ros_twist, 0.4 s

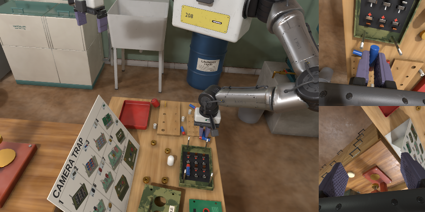R 410 -299 472, 0 0 -100, 0 100 0, 94. L 317 168 117, 0 0 -100, 45 -89 0, 13. Base. Camera 1013 372 803, -67 -40 -63, -55 84 4

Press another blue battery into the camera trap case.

right_twist: {linear: {x: 0.000, y: 0.000, z: 0.000}, angular: {x: 0.00, y: 0.00, z: 0.00}}
right_gripper: {position: 0.094}
left_twist: {linear: {x: 0.122, y: 0.025, z: -0.107}, angular: {x: 0.00, y: 0.01, z: -0.02}}
left_gripper: {position: 0.009}
cmd_vel: {linear: {x: 0.000, y: 0.000}, angular: {z: 0.000}}
